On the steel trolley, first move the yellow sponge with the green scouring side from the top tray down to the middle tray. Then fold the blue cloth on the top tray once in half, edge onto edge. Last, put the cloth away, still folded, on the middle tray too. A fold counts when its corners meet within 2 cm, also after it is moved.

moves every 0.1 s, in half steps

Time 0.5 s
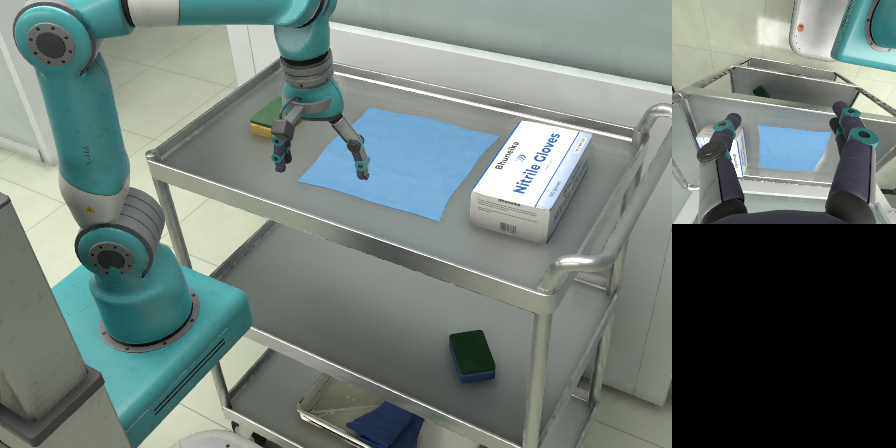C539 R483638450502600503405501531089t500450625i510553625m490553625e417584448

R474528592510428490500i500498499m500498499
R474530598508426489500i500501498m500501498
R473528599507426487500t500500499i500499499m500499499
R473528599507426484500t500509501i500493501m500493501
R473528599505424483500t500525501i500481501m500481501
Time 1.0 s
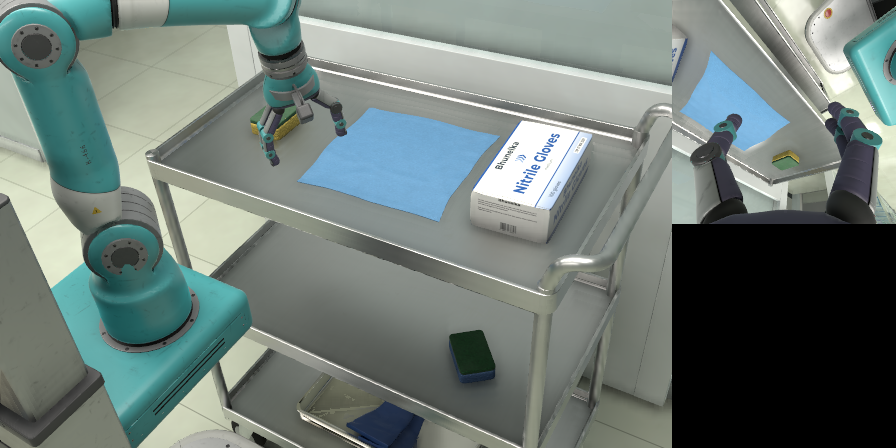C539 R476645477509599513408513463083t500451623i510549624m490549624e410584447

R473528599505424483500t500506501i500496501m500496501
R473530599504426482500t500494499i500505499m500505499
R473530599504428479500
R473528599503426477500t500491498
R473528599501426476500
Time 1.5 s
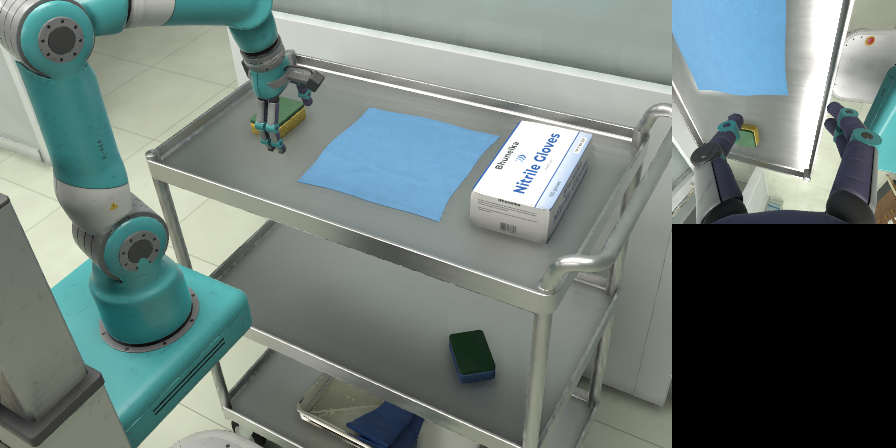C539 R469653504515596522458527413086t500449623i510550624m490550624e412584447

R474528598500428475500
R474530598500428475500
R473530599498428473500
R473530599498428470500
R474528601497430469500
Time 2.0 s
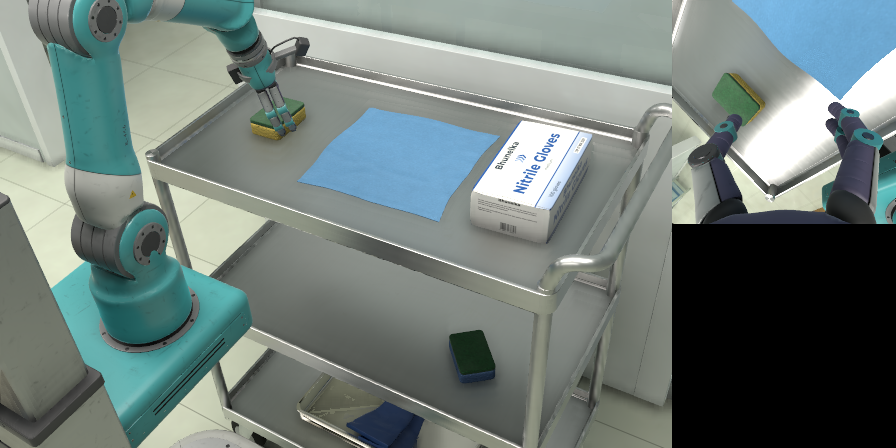C539 R462661531522592532528525407087t500449622i510551623m490551623e419585458

R474528601495430468500
R473530599494432466500
R474528595494434466500
R478524582495444470500
R485518561497458477500
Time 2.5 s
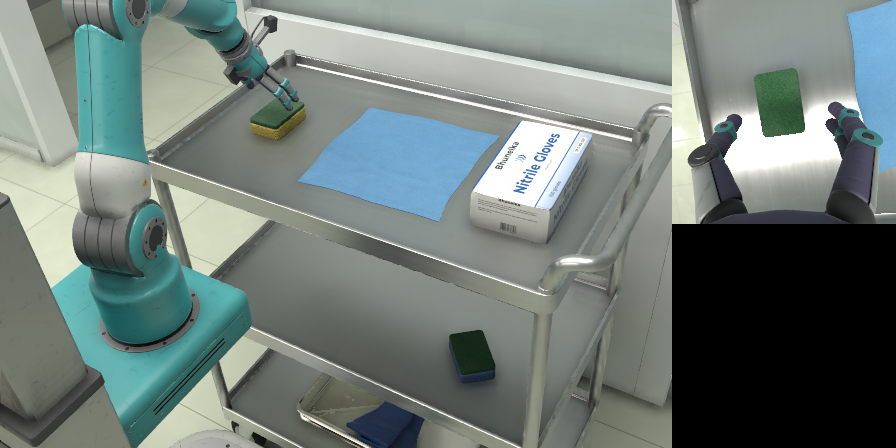C539 R455669555527588540579504439087t500449622i510551623m490551623e422590475

R492510537500476486500
R497504517500490494500
hold
hold
hold
hold
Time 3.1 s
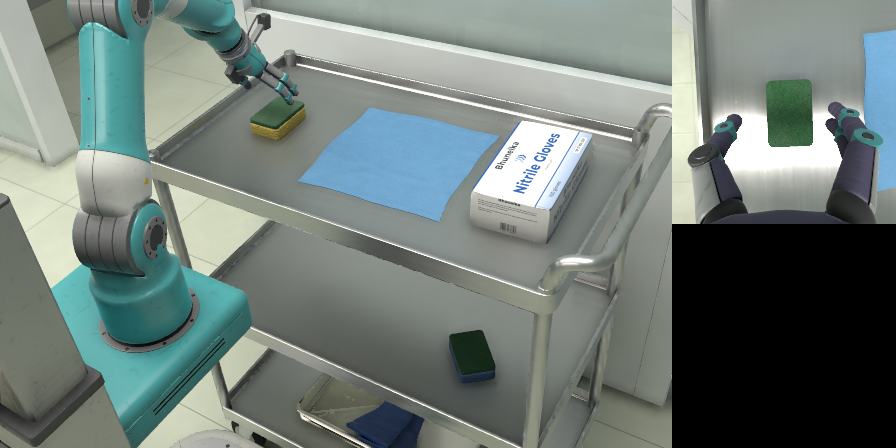C539 R454669559528587541583500445087t500449622i510551623m490551623e422591479

R508516494
R514534489501502499500t500503500i500497500m500497500
R513544496t500506500
R507546504t500502500
R507544507t500503500
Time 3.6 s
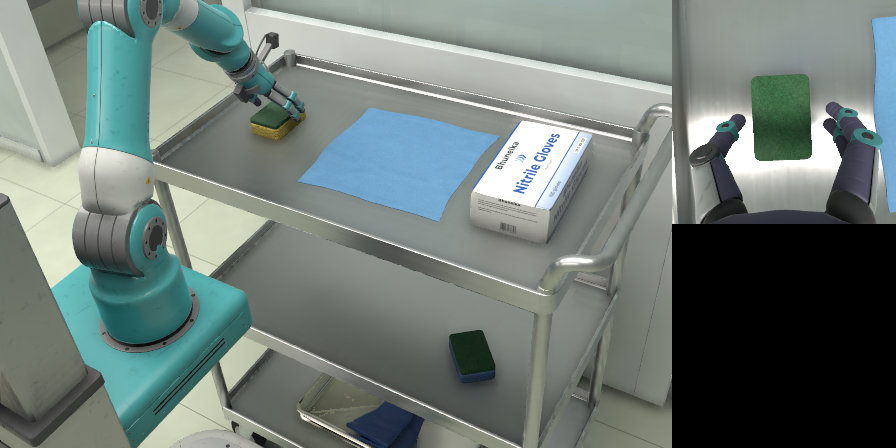C539 R457679558528586542583500444081t500452622i510548623m490548623e424593482

R506538506t500498500i500501500m500501500
R503522503t500502500i500497500m500497500
Rt500499500i500499500m500499500
R500500500t500499500
Rt500503500i500497500m500497500
Rt500511500i500488500m500488500
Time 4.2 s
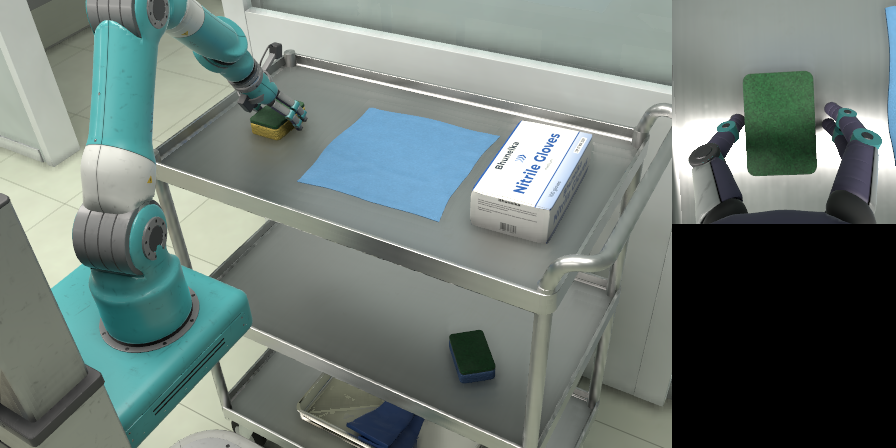C539 R458683559528586542583500444080t500452622i510547623m490547623e425595485

hold
Rt500509500i500488500m500488500
Rt500506500i500495500m500495500
Ri500495500m500495500
Rt500506500i500495500m500495500
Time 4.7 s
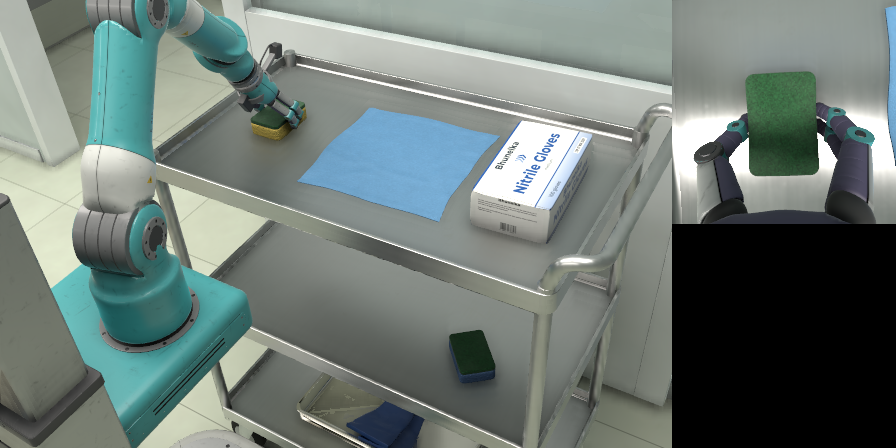C539 R458683559528586542583500444058t500463622i510535623m490536623e425595485

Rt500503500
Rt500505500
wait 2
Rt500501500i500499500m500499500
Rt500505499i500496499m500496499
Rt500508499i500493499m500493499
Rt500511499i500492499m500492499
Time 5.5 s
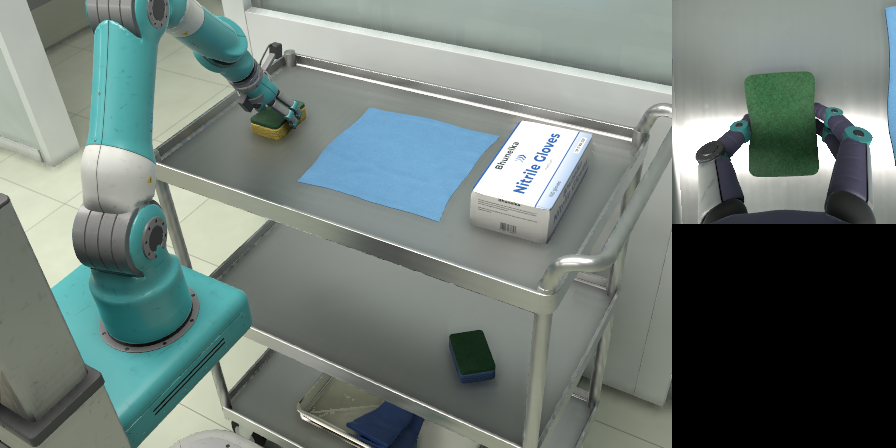C539 R458683559528586542583500444051t500466622i510532623m490532623e425595485

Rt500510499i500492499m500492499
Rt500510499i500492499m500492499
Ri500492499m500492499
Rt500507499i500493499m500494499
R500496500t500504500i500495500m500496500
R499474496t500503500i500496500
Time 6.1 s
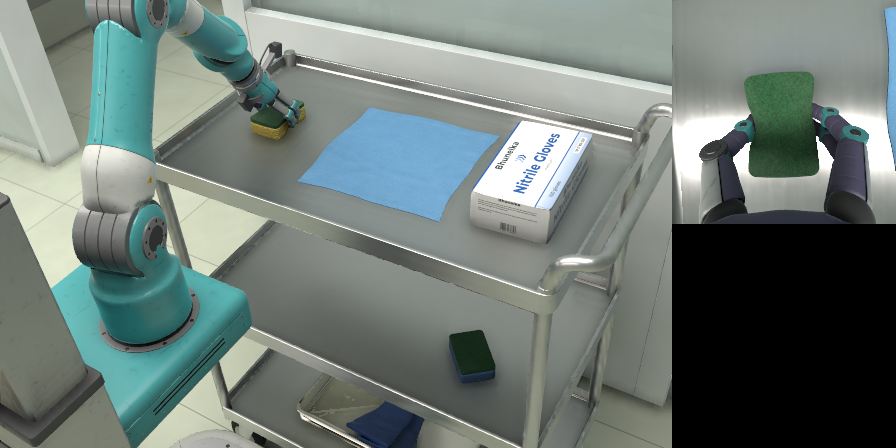C539 R458682559528586542583500444044t500470622i510528623m490529623e425595485

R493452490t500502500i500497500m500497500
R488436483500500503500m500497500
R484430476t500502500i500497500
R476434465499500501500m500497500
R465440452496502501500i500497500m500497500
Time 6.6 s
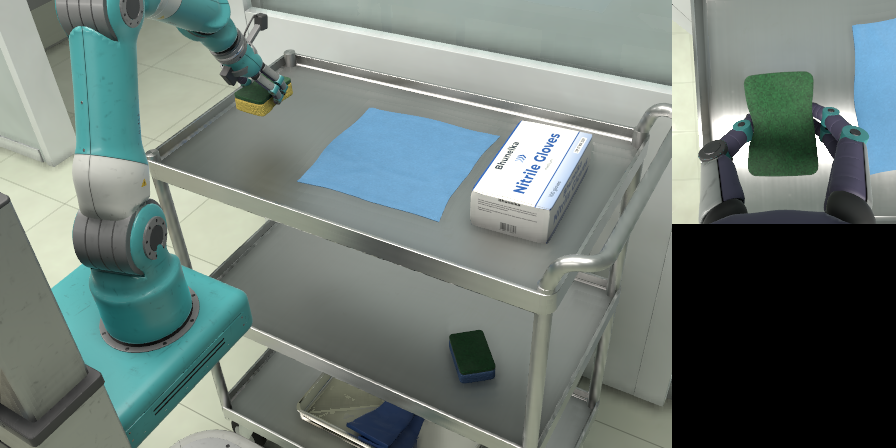C539 R453665552527587541583501444048t500467623i510530624m490530624e421589473

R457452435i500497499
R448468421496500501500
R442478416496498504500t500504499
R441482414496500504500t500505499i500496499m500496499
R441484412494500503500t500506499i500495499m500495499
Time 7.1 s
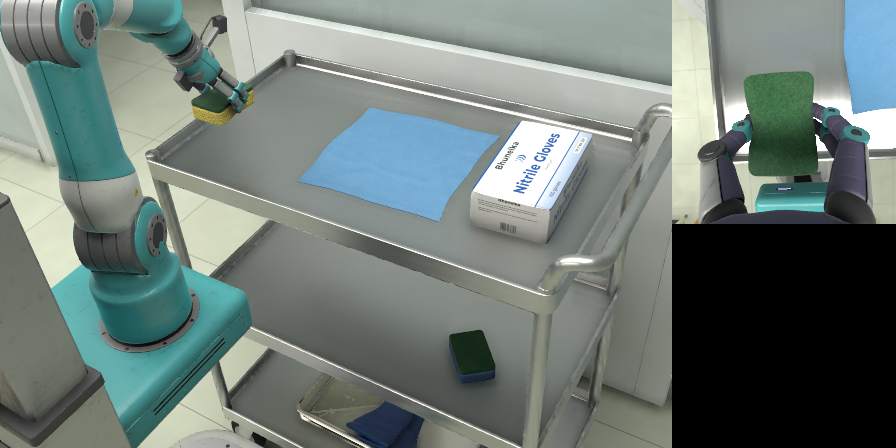C539 R438657530526588539583501444048t500467622i510530623m490530624e413584450

R441484412494500503500t500507499i500494499m500494499
R442484413493500504500m500495499
R442486413493500504500t500505500i500496500
R442486416494500503500m500497500
R445486421494500503500t500503500i500497500
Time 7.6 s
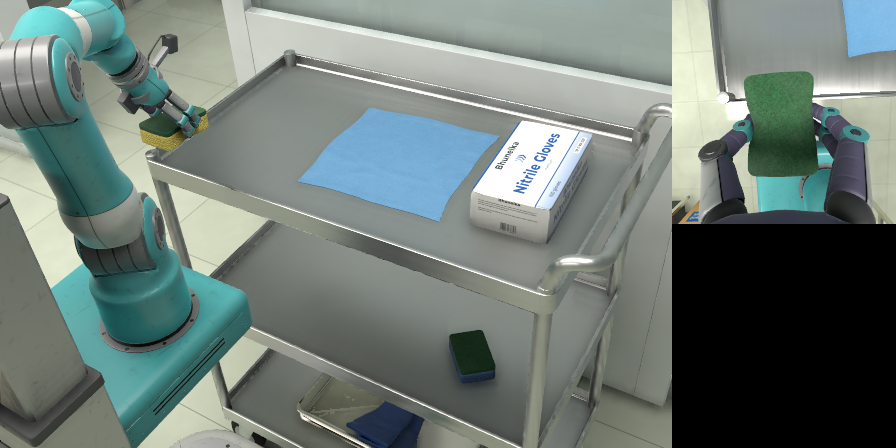C539 R422653507524590536583500444047t500468623i510529623m490529623e415588424

R457488435
R468492455496500504500m500497500
R483496478i500497500
R494500494497500500500
R499500499
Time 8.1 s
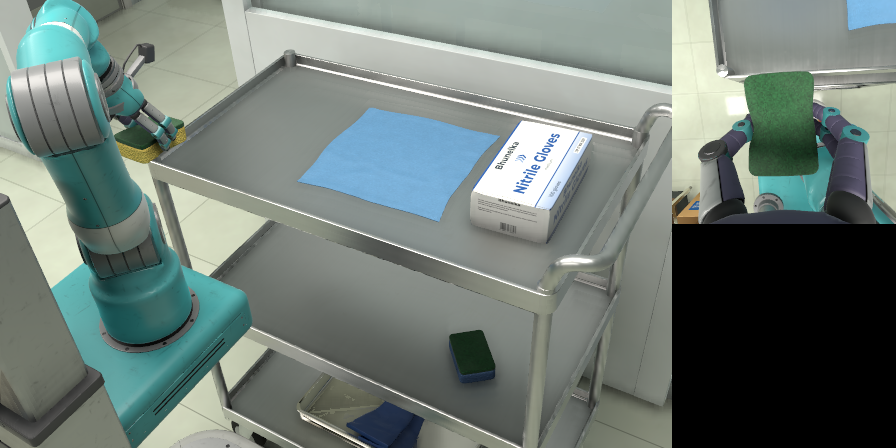C539 R416651498523591534583500444048t500467623i510530624m490530624e422592416

R500500500i500496499m500496499
Rt500505499
R500504500
R500508500e500510500
R500516500e500518500
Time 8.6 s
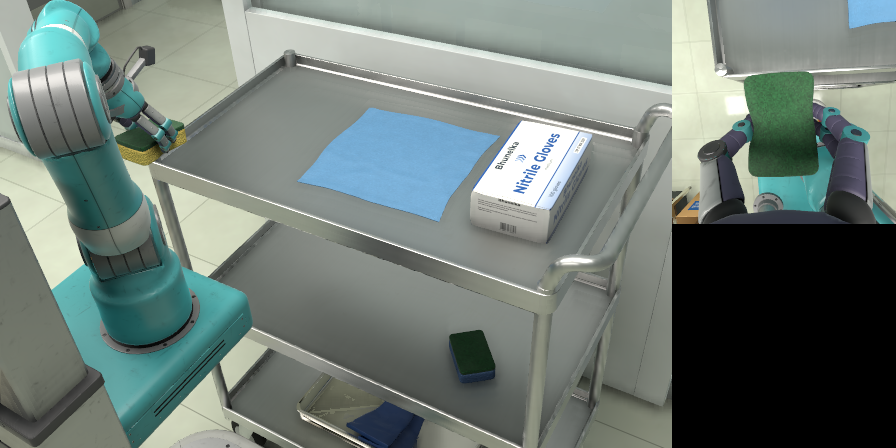C539 R416653498522591534583500444047t500468622i510530623m490530623e422592417

R500522500t500504500e500524500
R500528500e500530500
R500534500e500536500
R500540500e500540500
R501544501t500505499i500496499e500542500
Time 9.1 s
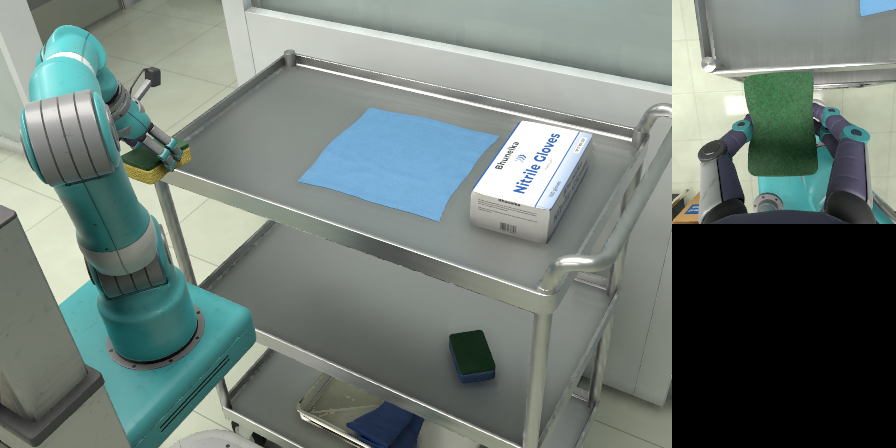C539 R416662498522591534583500444048t500467623i510530623m490530623e422601417

R501550501t500506499i500495499m500496499e500542500
R500550500e500542500
R500546500e500542500
R500544500t500504500i500496500e500542500
R500542500m500497500e501542499
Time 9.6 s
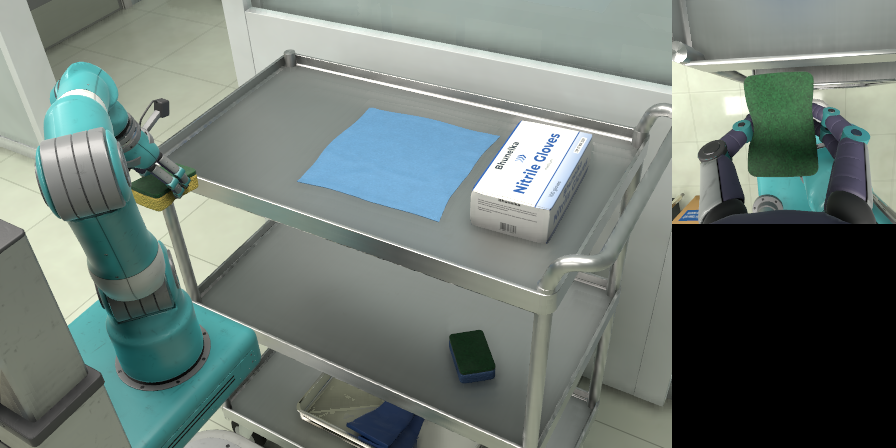C539 R416675498522592533583500444047t500468622i510529623m490529623e422613417

R500540500i500497500e501542499
R500540500e501542499
R500538500e501542499
R500540500t500505499i500496499e500542500
R500544500e500542500
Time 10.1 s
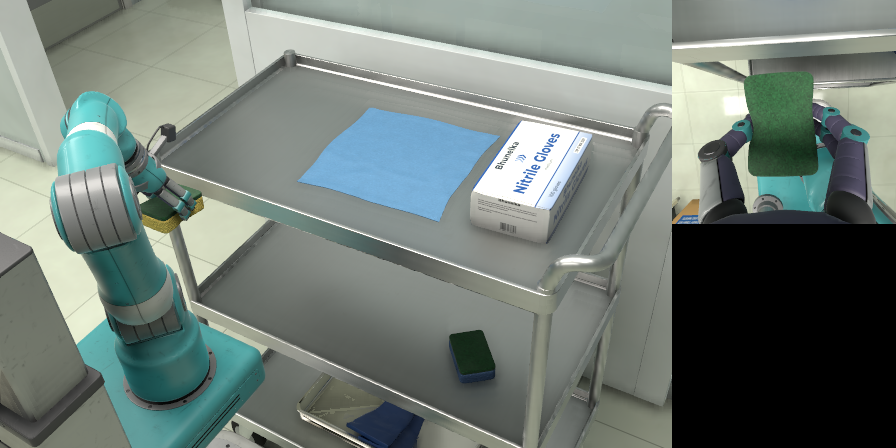C539 R416687498522591534583500444048t500467622i510529623m490530623e422624417

R500542500m500495499e500542500
R500542500e500542500
R500542500i500496500m500496500e500542500
R500540500e500542500
R500542500e500542500
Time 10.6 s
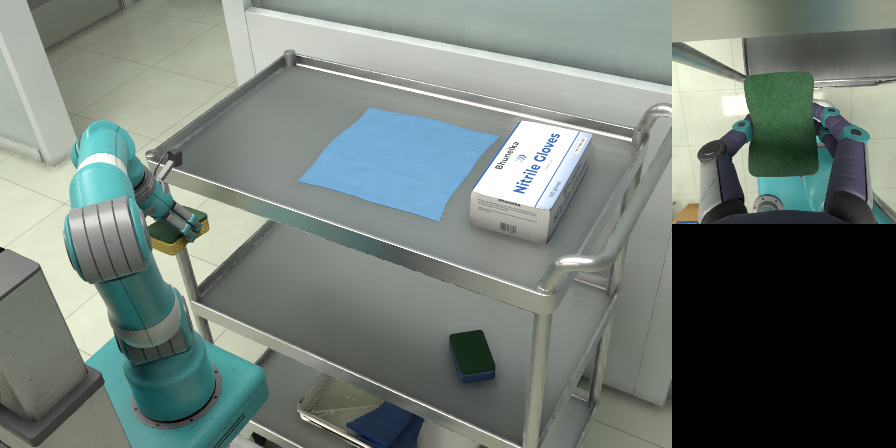C539 R416698498522591534583500444047t500468622i510530623m490530623e422636417

R500540500e500542500
R500542500e500542500
R500542500t500504500e500542500
R500540500i500497500e500542500
R500542500t500503500m500497500e500542500
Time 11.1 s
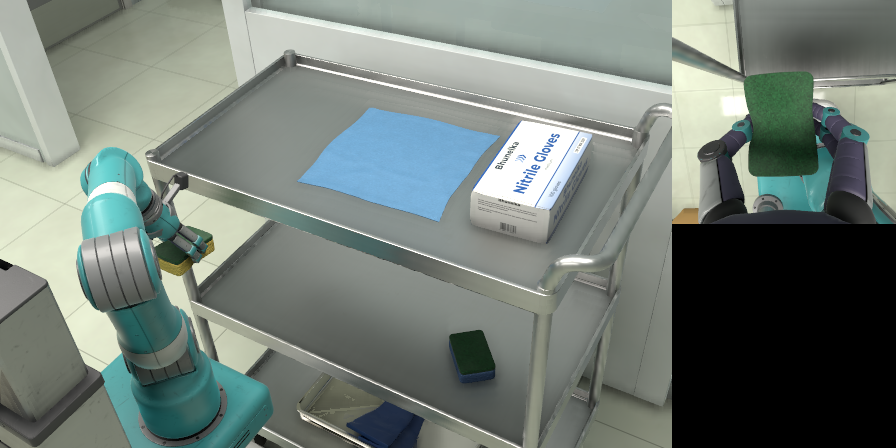C539 R416710498522591534583500444048t500467622i510530624m490530624e422647417

R500542500e499542499
R500542500t500505499i500496499m500496499e499542499
R500540500t500506499i500495499m500495499e499542499
R500540500t500507499i500494499e500542500
R500542500e500542500
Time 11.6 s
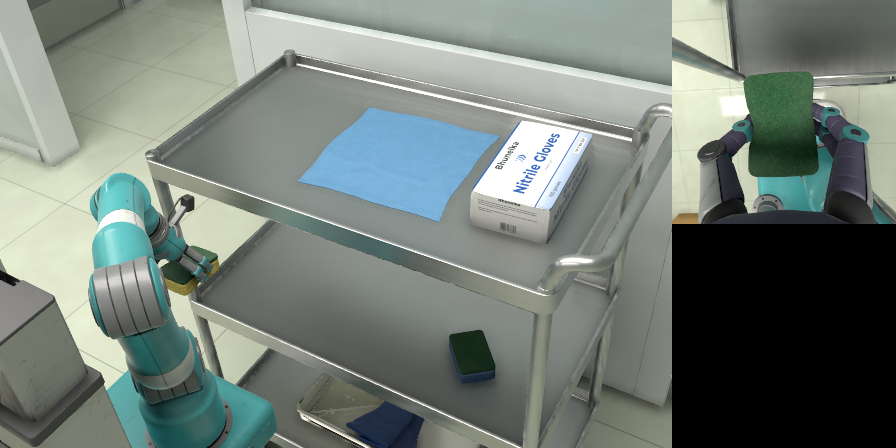C539 R416721498522591534583500444047t500468622i510529623m490530623e422659417

R500542500t500505499i500495499e500542500
R500542500t500504500i500496500e499542499
R500542500m500497500e499542499
R500540500i500497500e499542499
R500540500t500504500e500542500
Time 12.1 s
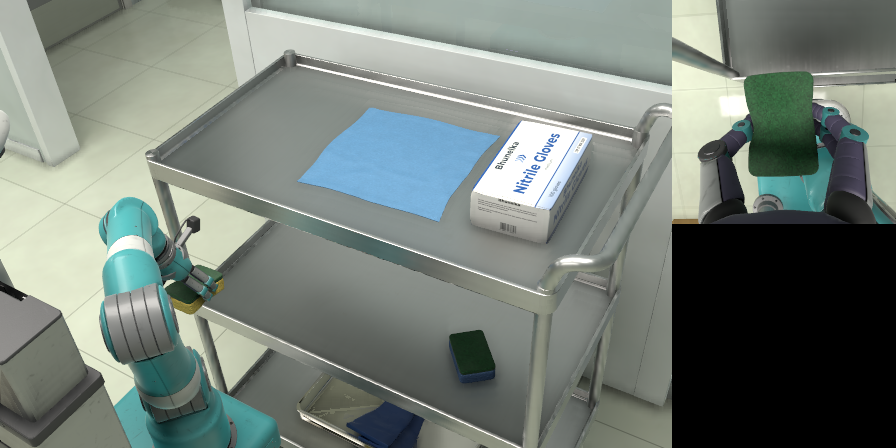C539 R416733498522591534583500444048t500467622i510530624m490530624e422671417

R500544500e500542500
R500544500t500503499e500542500
R500540500e499542499
R500540500t500504499e499542499
R500540500t500506499i500495499m500495499e499542499
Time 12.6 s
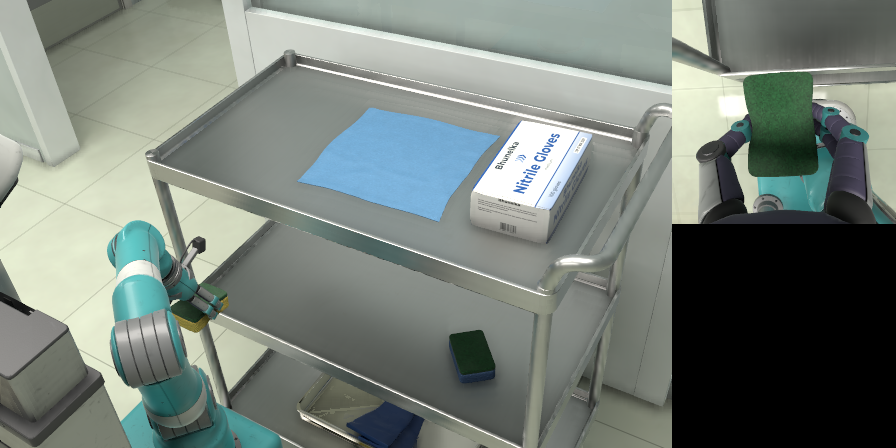C539 R416744498522591534583500444049t500467622i510530624m490530624e422682417

R500536500t500508499i500494499m500494499e500542497
R500530500e500542497
R500522500i500495499e500532497
R500516500t500505500i500496499m500496499e500518500
R500510500t500504500i500497499m500497499e500508500
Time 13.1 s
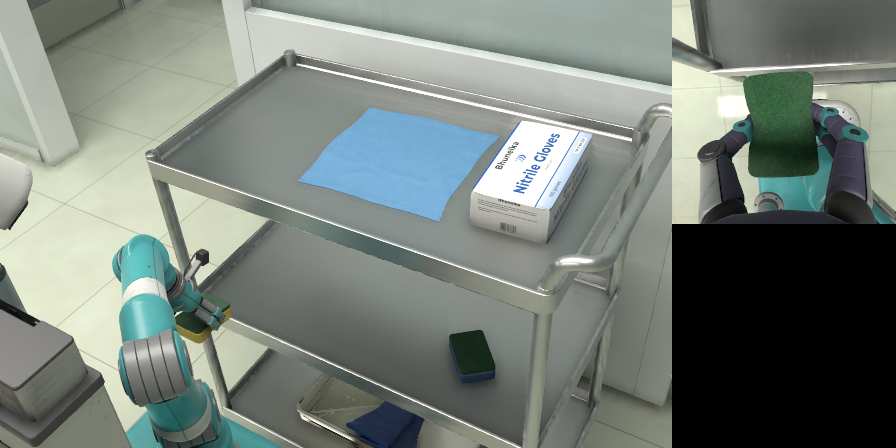C539 R416751498522591534583500444046t500468622i510529623m490529623e423692416

Rt500503500m500498500
Rt500503500i500498500
hold
hold
R512508517501500499500i500496499
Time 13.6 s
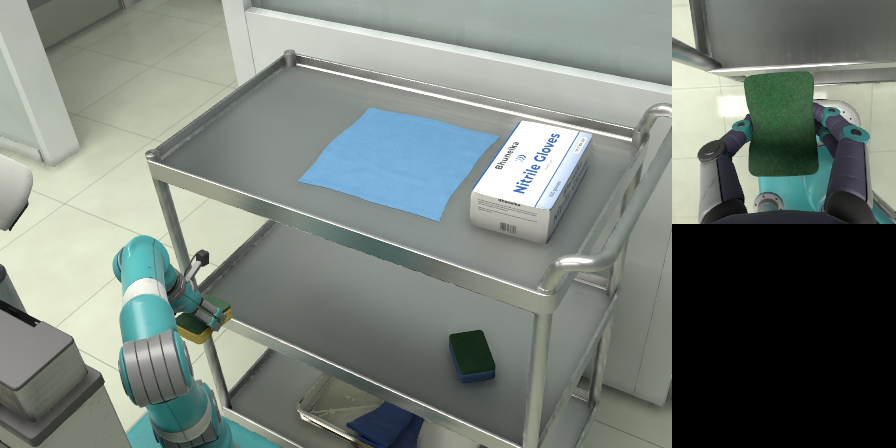C539 R416751499523591534583500444048t500467622i510530624m490530624e423692417

R526516536504500499500t500506499i500495499m500495499
R536522555506500497500i500494499
R543524565507500496500
R548526572507500496500
R550526574507498496500t500504500i500496500
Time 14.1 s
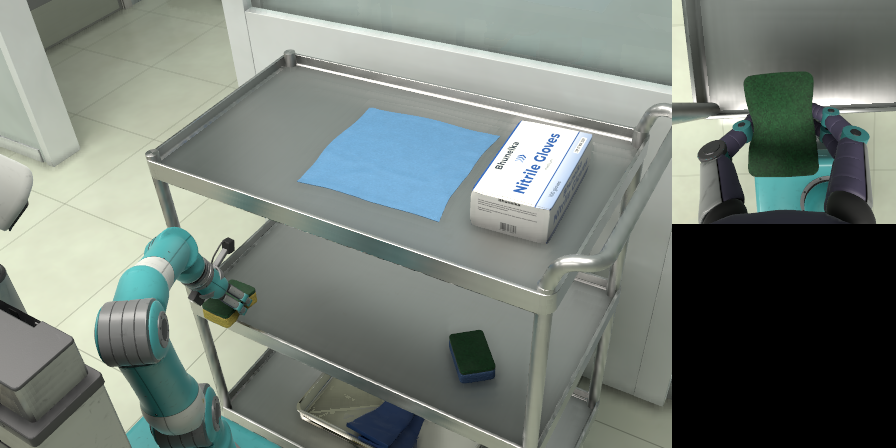C539 R427757515525589538583500444047t500468622i510529623m490530623e413687429

R550526577507498496500i500497500m500497500
R549524576507500496500t500503500
R546524567
R539524558
R527528544t500505499
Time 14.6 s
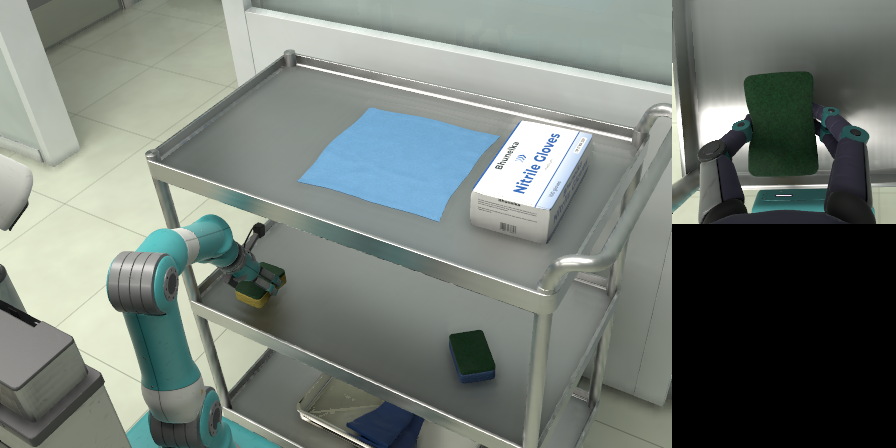C539 R439764533526588540583500444048t500467622i510530624m490530623e413684451

R519530529503500497500i500496499m500496499
R513530521
R510530515
R506520508503500500500
R501506501t500504500
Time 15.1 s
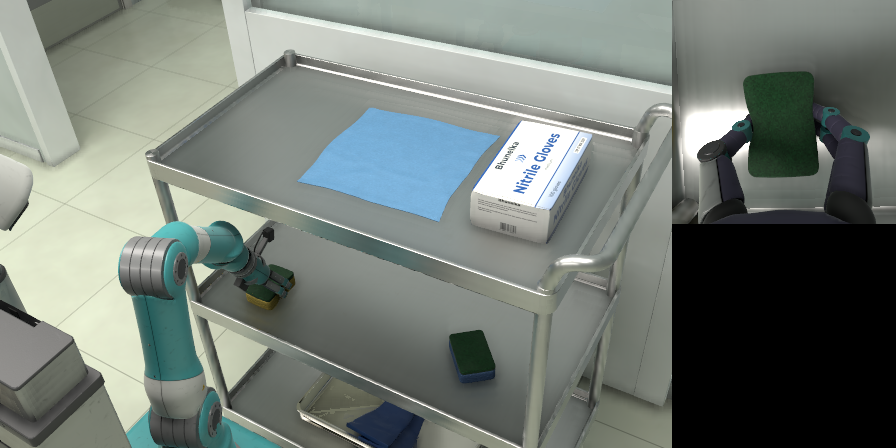C539 R442771537527587542583501445047t500468622i510529623m490530623e415685460

Rm500497500
hold
Rt500504500i500497500
Rt500499500i500502500m500501500
Rt500492500i500510500m500510500
Rt500487500i500516500m500515500
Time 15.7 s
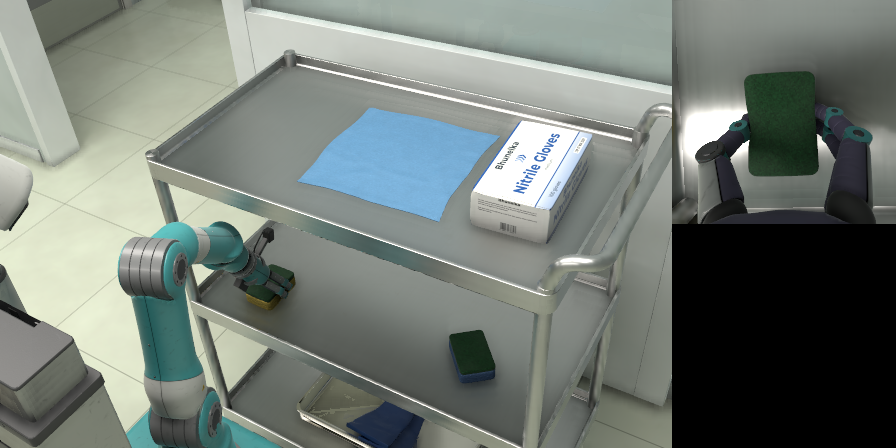C539 R442771537527586542583501445059t500462622i510535623m490535624e415685460

Rt500488500i500515500m500515500
Rt500491499
Rt500496499i500504499m500504499
Rt500499500
R499496499
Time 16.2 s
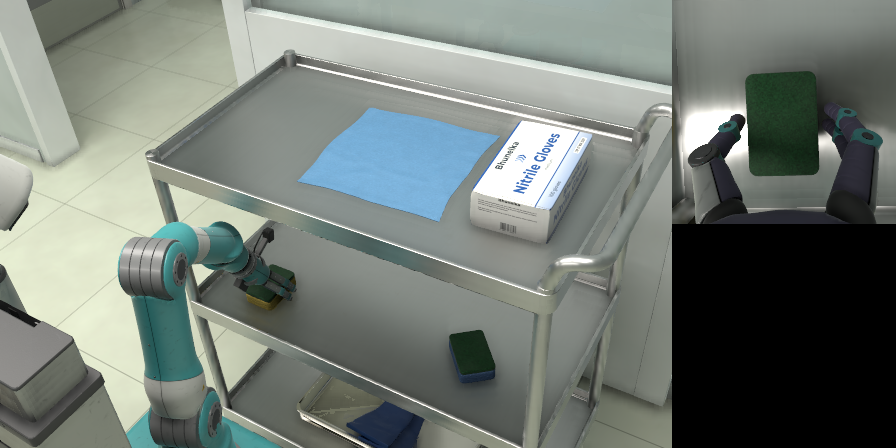C539 R442771537527586542583501445080t500452622i510547623m490547623e415685460

R496476493501500499500
R491456483
R484446473503500497500
R475446462t500505500i500495500m500495500
R463456444499500499500t500513500i500487500m500487500
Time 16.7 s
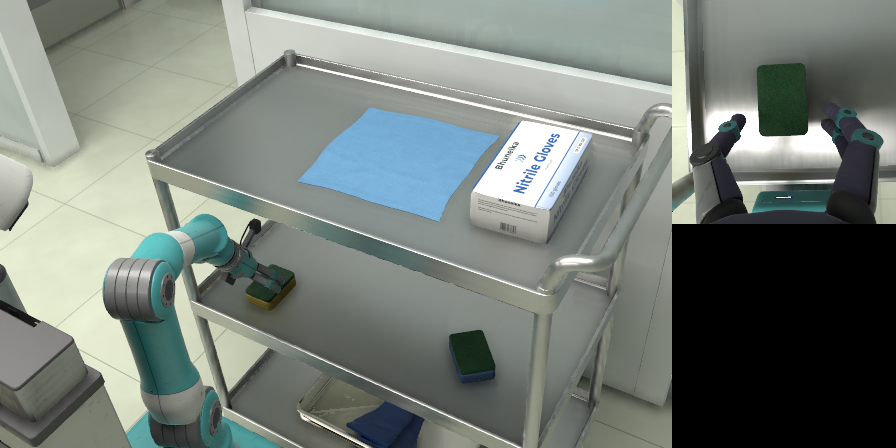C539 R437759530529585544583500445076t500454622i510545623m490545623e413684447

R450466426496500501500t500512500
R444474414493500504500i500487500m500487500
R442478413490500507500t500504499i500488500m500488500
R444480414487500507500t500503499i500488500m500488500
R445482419486500509500t500505500i500488500m500488500
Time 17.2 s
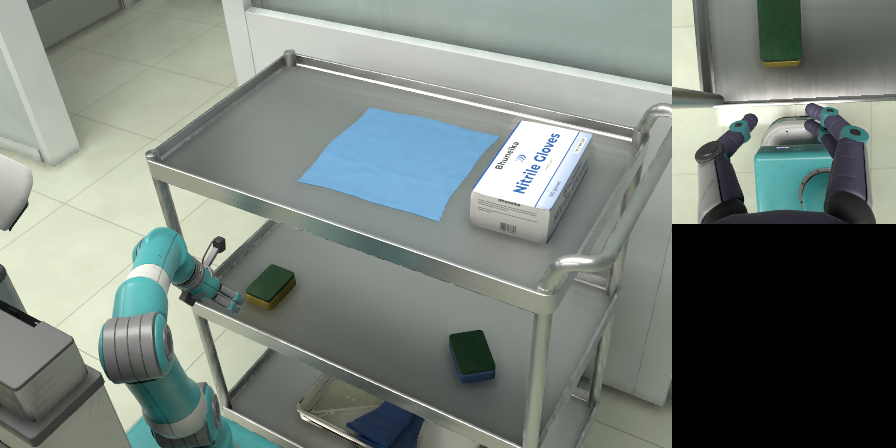C539 R422752507526589538583500445046t500466622i510526623m490526623e415689423

R455486434489500509500t500510500i500488500m500488500
R468490452492500506500t500512500i500495500m500495500
R484494476t500512500i500495500m500495500
Rt500501500i500499500m500499500
Rt500503499i500495499m500495499
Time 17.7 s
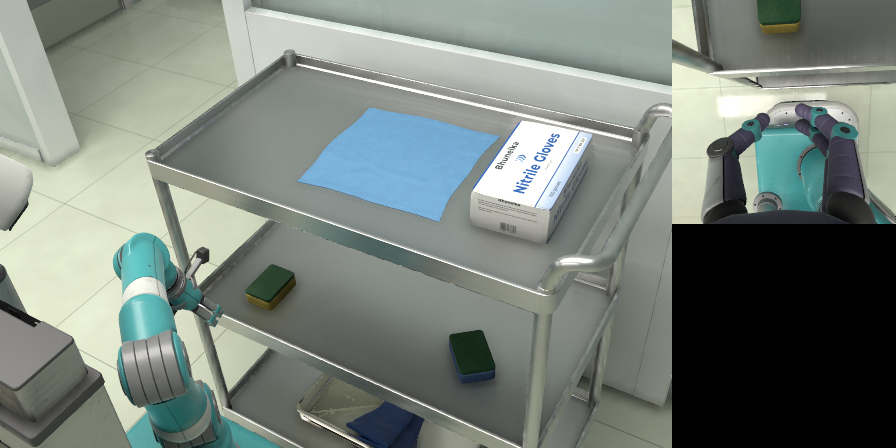C539 R416750499523591534583500445026t500477622i510518623m490518623e422692416

Rt500505500i500498500m500498500
Rt500504500
Rt500501501
Rt500501500
R499498499t500501500
R499492499t500503500i500498500m500498500e501490501
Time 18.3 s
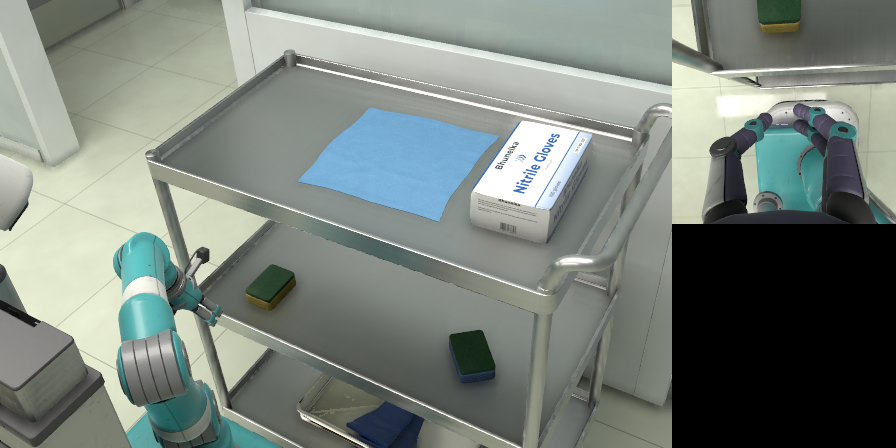C539 R416750499523592533583500444020t500481622i510516623m490516623e422692417

R500484500t500506498i500496499m500496499e499480501
R500476500t500501500i500501500m500501500e499474501
R500470500e499470501
R500464500e499462501
R500458500e499458501
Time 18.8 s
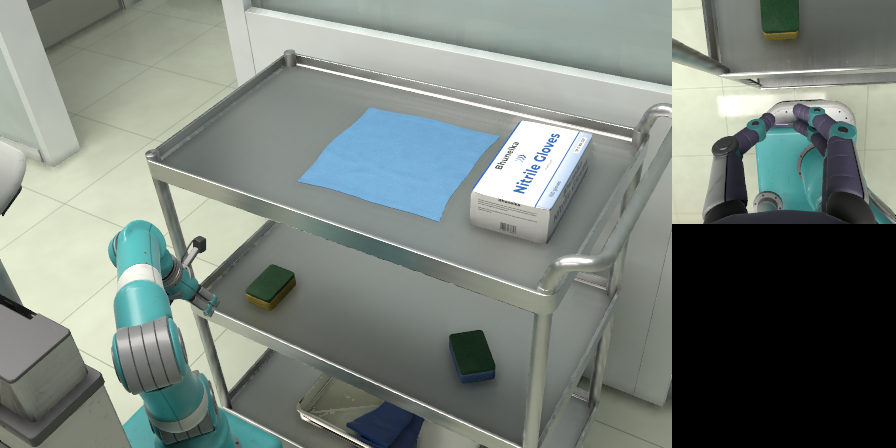C539 R416742499523592533583500445018t500483622i510516623m490516623e422684417

R500452500e500458500
R500448500e500460500
R500452500e500460500
R500458500e499460501
R500462500e499460501
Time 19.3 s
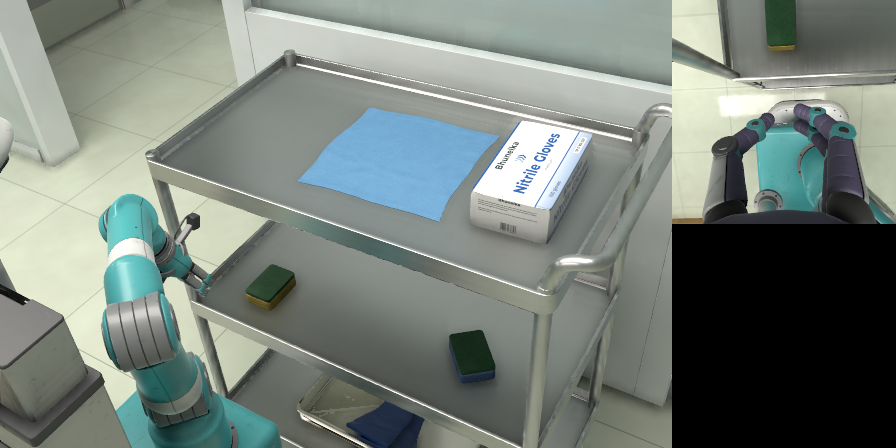C539 R416729499522592533583500445019t500483622i510516623m490516623e422673416

R500460500e499460501
R500458500e499460501
R500460500e499460501
R500460500e499460501
R500462500e499460501
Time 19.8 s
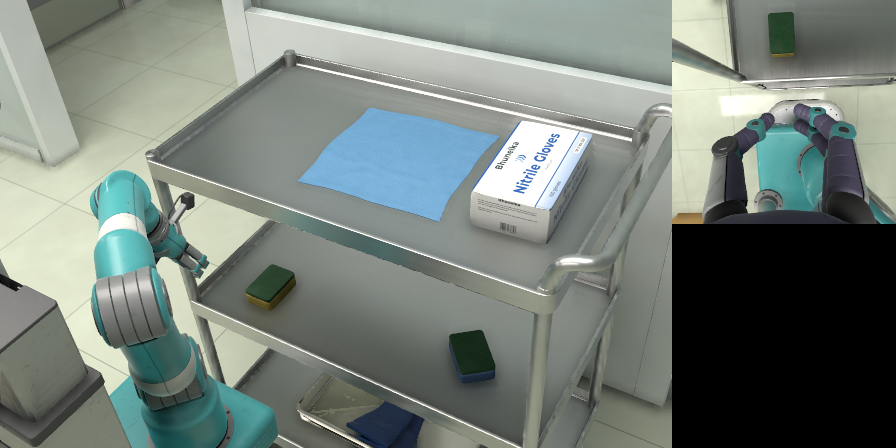C539 R416718499522592533583500445019t500483622i510516623m490516623e422662417

R500462500e499460501
R500462500e499460501
R500458500e500460500
R500458500e500460500
R500460500e500460500
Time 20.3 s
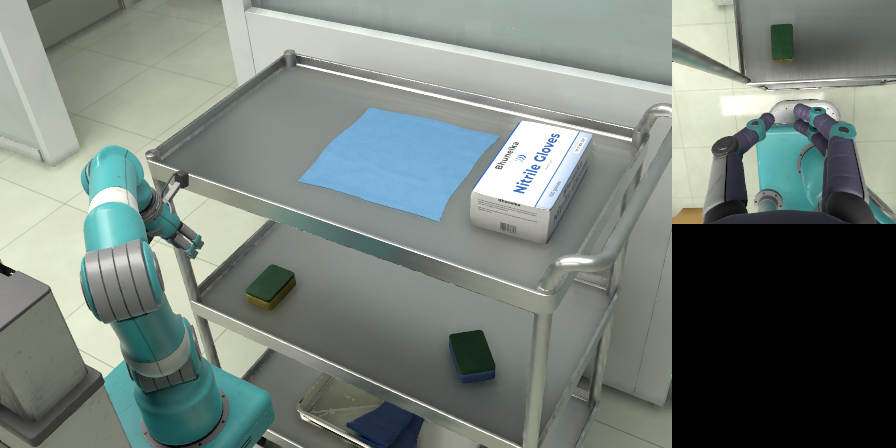C539 R416707499523592533583500445019t500483622i510516623m490516623e422651417

R500462500e499460501
R500462500e499460501
R500460500e500460500
R501460499e500460500
R501460499e499458501
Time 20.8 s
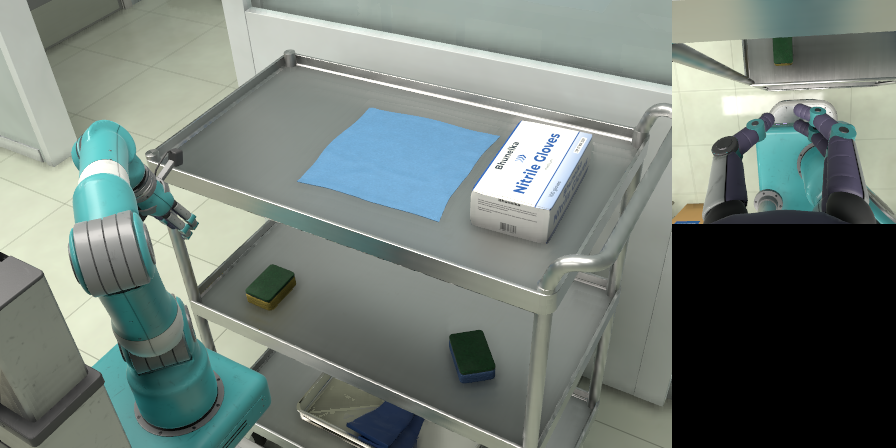C539 R416696499523592533583500445019t500483622i510516623m490516623e422640416

R500460500e499456501
R500454500e499456501
R500454500e499456501
R500458500e499456501
R500458500e499456501
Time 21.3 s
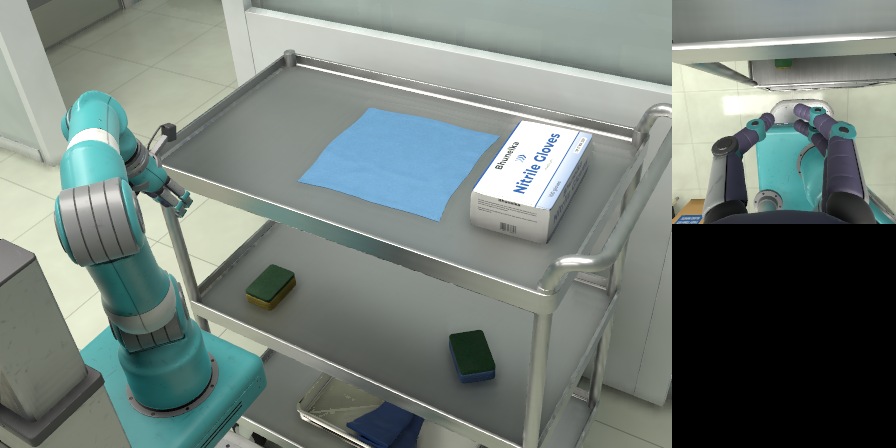C539 R416684499523592533583500445019t500483622i510516623m490516623e422628416

R500456500e499456501
R500454500e499456501
R500456500e499456501
R500456500e499456501
R500458500e499456501
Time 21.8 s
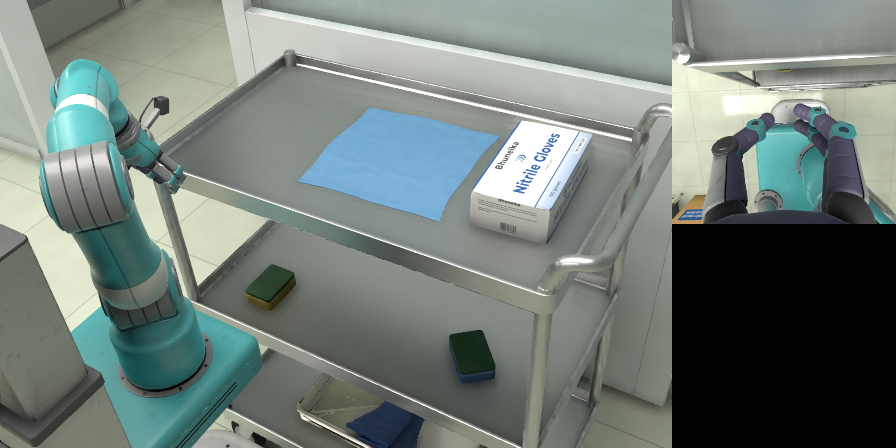C539 R416672499522592533583500445019t500483622i510516623m490516623e422616416

R500460500e499456501
R500464500e499456501
R500472500e499460501
R500478500e499472501
R500486500e499486501
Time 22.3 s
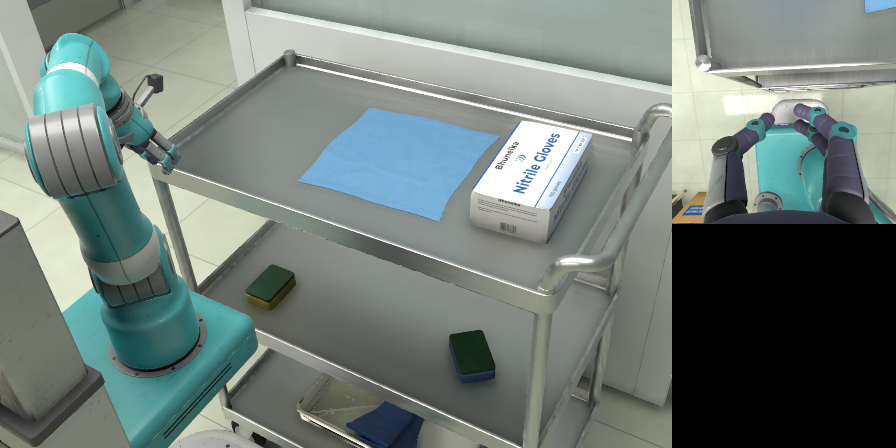C539 R416663499522592533583500445019t500483622i510516623m490516623e422605417

R500492500
hold
hold
hold
R524498512497500503500t500497500i500503500m500503500
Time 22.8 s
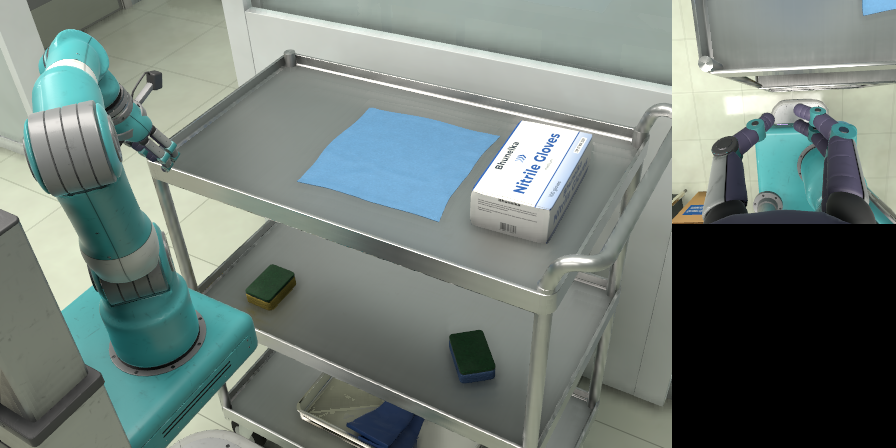C539 R417662499522592533583500445019t500483622i510516623m490516623e422604417

R548498528493500504500
R568496542490500504500
R584496548489500506500
R595500551487500507500
R598504551487500507500
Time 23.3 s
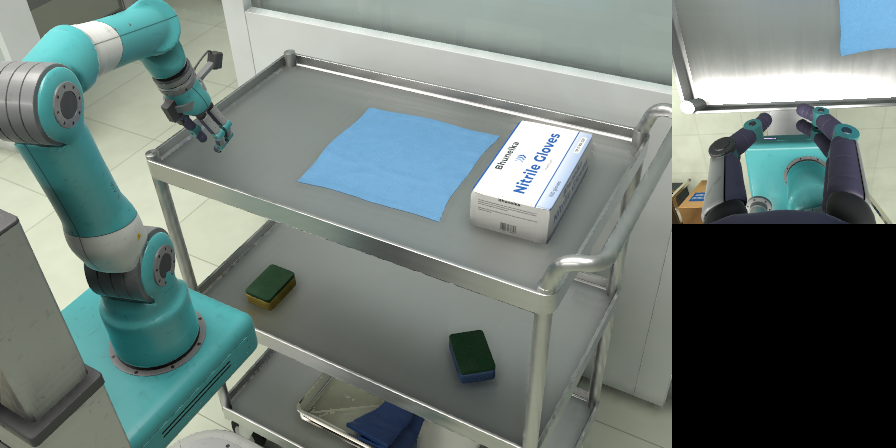C539 R438662511516596523583500445024t500480622i510519623m490519623e409599433

R600510547486500509500
R598518543486500509500
R598526537485498510500
R597532533483498509500
R595540529483498509500
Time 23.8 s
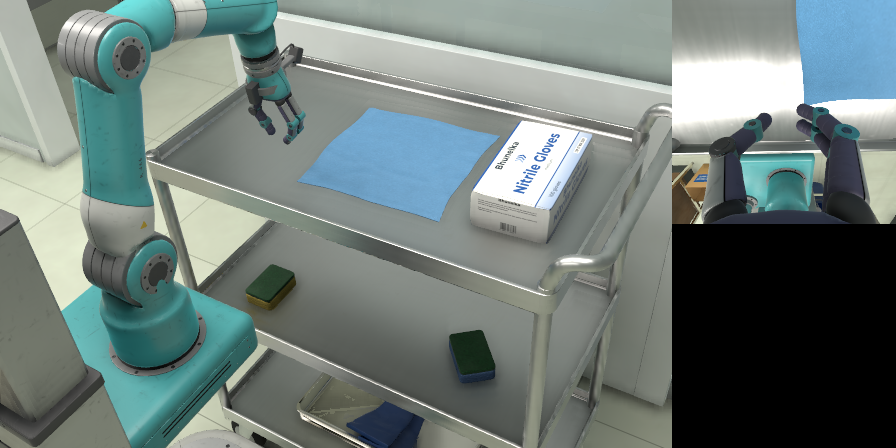C539 R465669520505599508584500446024t500480622i510519623m490519623e422599461

R588544522485498507500
R569538515487500507500
R548528511492500506500
R526514505496500501500
hold
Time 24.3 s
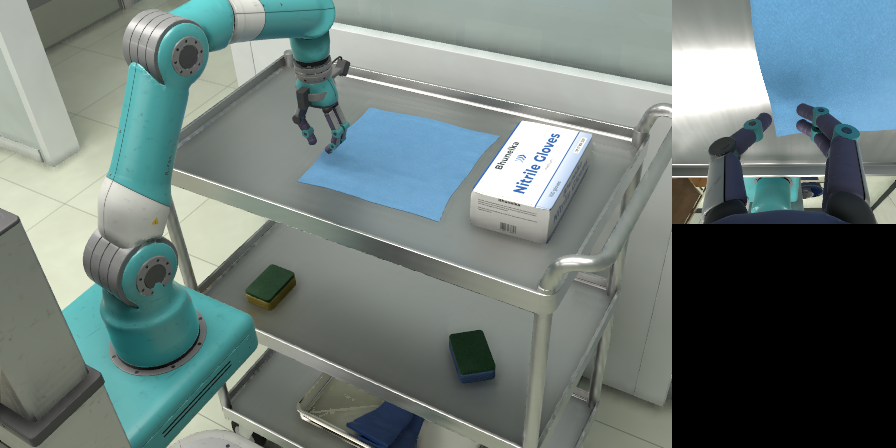C539 R479677523499600500584500446024t500480622i510519623m490519623e436606475

hold
hold
hold
hold
R497510500497498497500
R493530502496496493500
